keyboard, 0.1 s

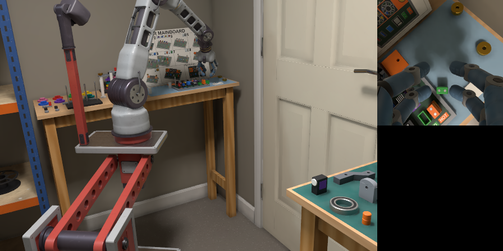R 83 357 1966, 6 86 51, 96 9 -27, 24, tips 18 -20 147, 18 20 147, -18 20 146, -18 -20 147. Base. Camera 1272, -2 32 95, 100 6 0

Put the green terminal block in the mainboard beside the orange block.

> f4
